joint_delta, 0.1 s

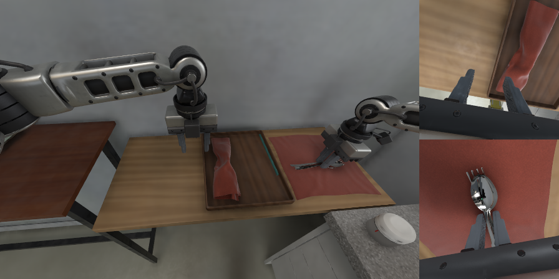R joints 100 76 -119 97 -84 68 -71, 400 -411 25, 0 11 -99, -100 1 0, 14. L joints 91 17 -88 97 -89 92 80, 410 7 130, 0 0 -100, -1 -100 0, 50. Torso joints 479. Base. Head -5 45. Camera 121 -7 445, 70 -6 -71, -9 -100 0

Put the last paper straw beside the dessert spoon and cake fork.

B500500500
